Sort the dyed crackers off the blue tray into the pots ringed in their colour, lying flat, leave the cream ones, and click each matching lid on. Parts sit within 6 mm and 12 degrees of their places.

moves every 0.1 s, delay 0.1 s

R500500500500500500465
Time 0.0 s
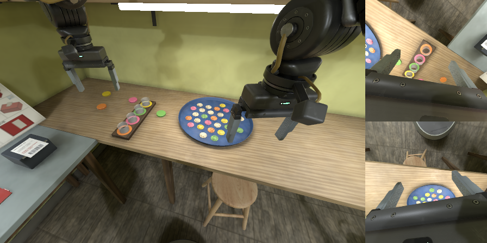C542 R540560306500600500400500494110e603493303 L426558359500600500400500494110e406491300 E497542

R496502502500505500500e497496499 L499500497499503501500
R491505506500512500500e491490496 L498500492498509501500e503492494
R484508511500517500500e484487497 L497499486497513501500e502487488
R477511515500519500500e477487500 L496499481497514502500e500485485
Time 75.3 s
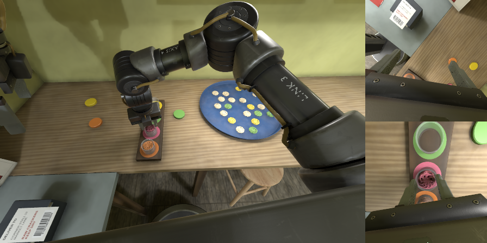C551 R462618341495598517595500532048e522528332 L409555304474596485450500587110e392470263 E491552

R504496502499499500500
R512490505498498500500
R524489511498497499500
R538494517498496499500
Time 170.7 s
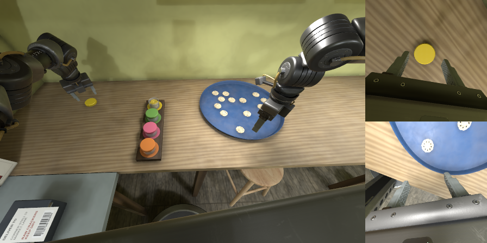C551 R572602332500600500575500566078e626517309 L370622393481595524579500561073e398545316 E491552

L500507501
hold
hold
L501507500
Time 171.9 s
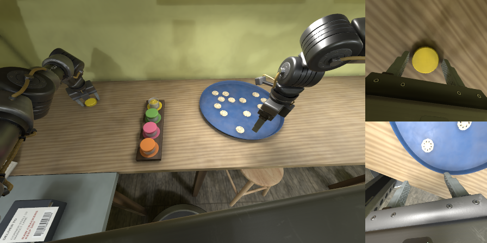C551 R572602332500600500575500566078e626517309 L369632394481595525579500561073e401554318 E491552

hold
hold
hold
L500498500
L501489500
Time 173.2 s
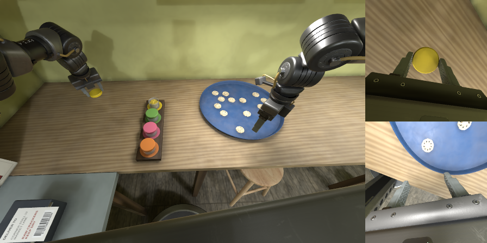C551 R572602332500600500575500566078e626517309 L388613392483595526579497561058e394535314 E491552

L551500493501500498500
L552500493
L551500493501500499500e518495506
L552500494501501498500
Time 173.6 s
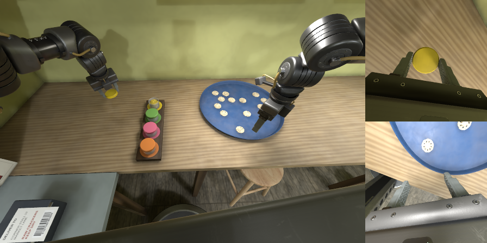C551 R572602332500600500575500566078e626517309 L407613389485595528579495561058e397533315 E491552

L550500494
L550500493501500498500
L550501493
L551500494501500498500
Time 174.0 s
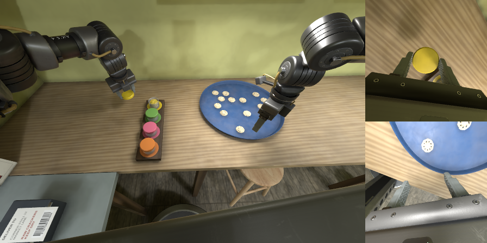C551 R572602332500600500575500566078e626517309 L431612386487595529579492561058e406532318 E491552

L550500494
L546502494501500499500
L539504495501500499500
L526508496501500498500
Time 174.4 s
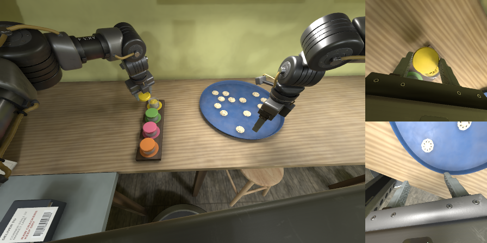C551 R572602332500600500575500566078e626517309 L452612384488594531579490561058e419533321 E491552

L514510498501500498500
L505507499
hold
hold
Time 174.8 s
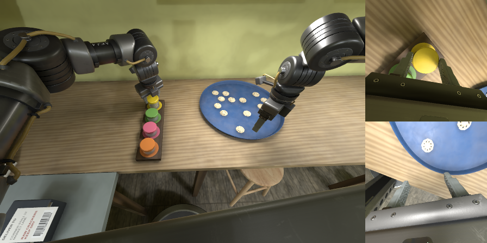C551 R572602332500600500575500566078e626517309 L459616383490594532579488561058e423535322 E491552

hold
L500503500
L500506500
L500505501
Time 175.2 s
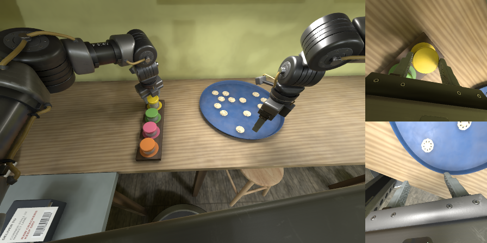C551 R572602332500600500575500566078e626517309 L459616383490594532579488561058e423536322 E491552

L501502501
L502500501
L502500501
L501500501
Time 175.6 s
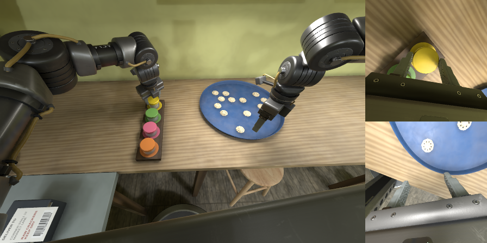C551 R572602332500600500575500566078e626517309 L460618383490594532579488561058e423537322 E491552

L502501501500500500500
L502502501498500502500e513497501
L501502501496500505500e522493500
L501502500495501506500
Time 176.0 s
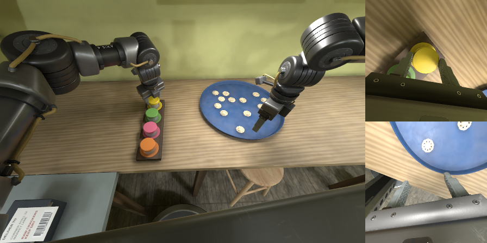C551 R572602332500600500575500566078e626517309 L460618383489595530579490561058e426537322 E491552

L501502500496500506500
L500504500498500504500e518499500
L500505500e509498500
L500507500e503499500
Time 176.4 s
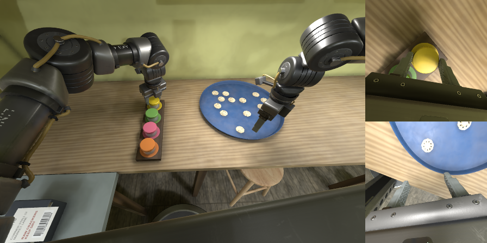C551 R572602332500600500575500566078e626517309 L460619383481595525579499561058e436535322 E491552

L500508500e502500500
hold
hold
L501505500
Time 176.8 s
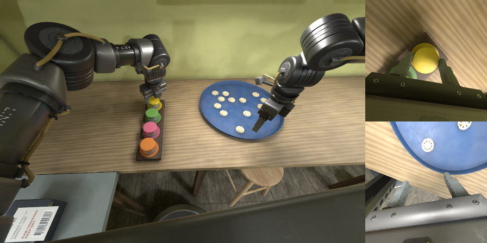C551 R572602332500600500575500566078e626517310 L460619384481595525579500561058e437534323 E491552

L501503500
hold
hold
hold
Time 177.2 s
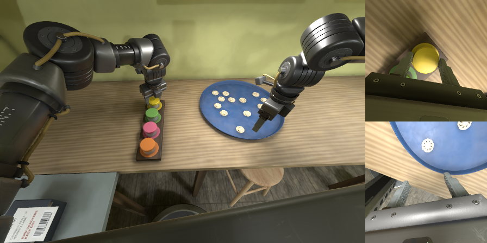C551 R572602332500600500575500566078e626517309 L460619383481595525579500561058e437534322 E491552

L500500500500500500500
hold
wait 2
L500500500500500500520
hold
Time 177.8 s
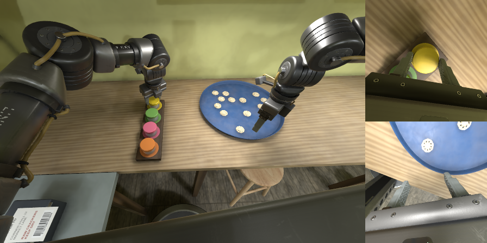C551 R572602332500600500575500566078e626517309 L460619383481595525579500561058e436534322 E491552

hold
hold
hold
hold
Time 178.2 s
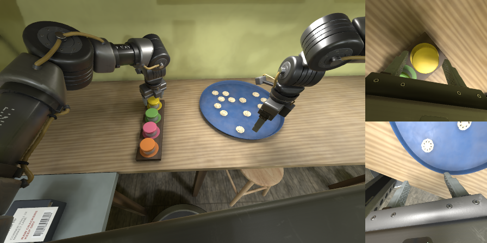C551 R572602332500600500575500566078e626517309 L460619383481595525579500561078e436533322 E491552

L500496500
L500487500499500499500
L497475498
L490463494e487468493
L479462487e475462490
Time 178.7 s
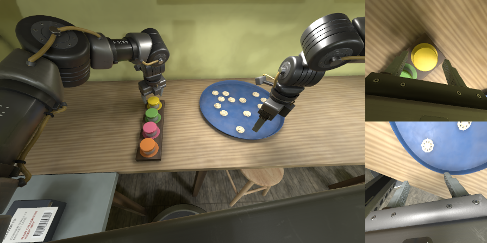C551 R572602332500600500575500566078e626517309 L460614383481595525579500561078e435530321 E491552

L465471479e459467489
L455485473500500500500e450472486
L451494471e448477484
L450499470e448485483
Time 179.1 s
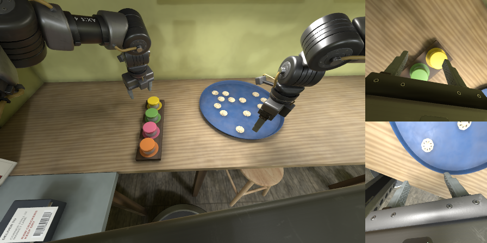C551 R572602332500600500575500566078e626517309 L447602375481595525579499561078e420516317 E491552

L451500470
L451501471
L451501471
L453500472
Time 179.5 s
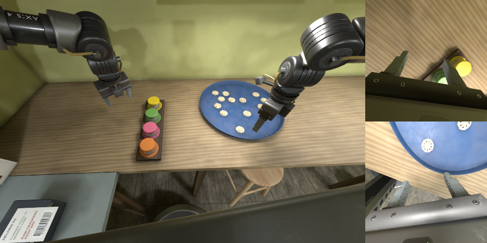C551 R572602332500600500575500566078e626517309 L426602363481595525579499561078e398511308 E491552

L458500474e462496475
L466500479
L477500486
L486500492
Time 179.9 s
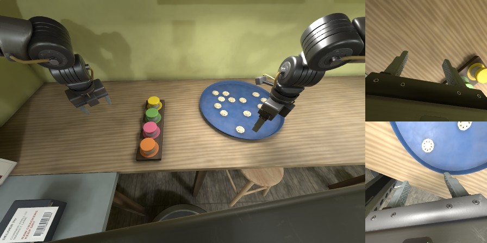C551 R572602332500600500575500566078e626517309 L410602353481595525579499561078e381510298 E491552

L493500496
hold
hold
hold
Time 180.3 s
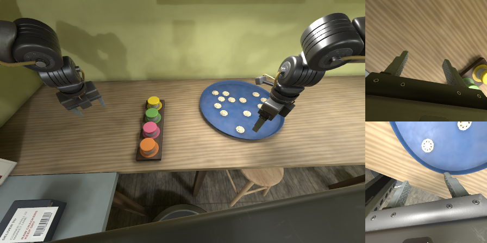C551 R572602332500600500575500566078e626517309 L405602350481595525579500561078e377510295 E491552

hold
hold
hold
hold
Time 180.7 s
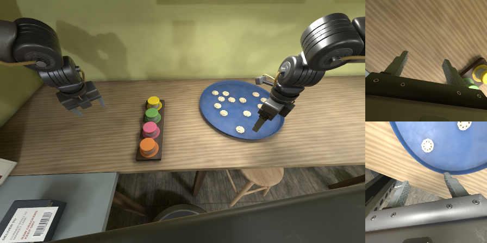C551 R572602332500600500575500566078e626517309 L405602350481595525579500561078e377510296 E491552

hold
hold
hold
hold
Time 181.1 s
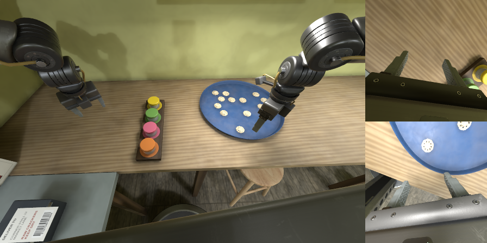C551 R572602332500600500575500566078e626517309 L405602350481595525579500561078e377510296 E491552

done
